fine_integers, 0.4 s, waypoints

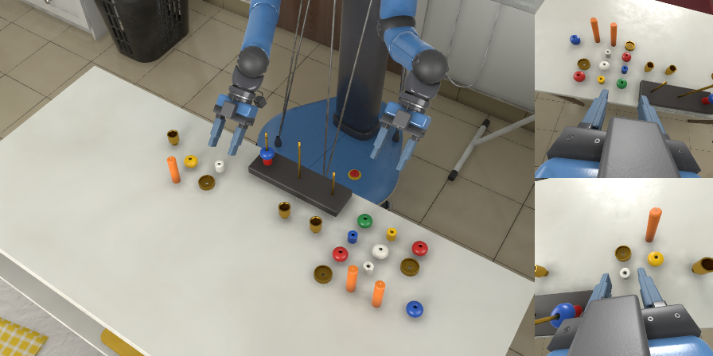R 618 85 66, 70 12 -71, 17 -98 0, 48. L 453 459 149, 70 9 -71, 13 -99 0, 54. Camera 1276 889 1217, -44 -44 -78, -67 74 -4
61771,8485,6563,-28287,-2475,-11757,4848,45342,45948,14884,-28502,-1839,-11850,5432

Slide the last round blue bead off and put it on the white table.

55965,10457,8176,-27658,-4245,-11473,4848,45326,45935,14897,-28492,-1867,-11841,5432
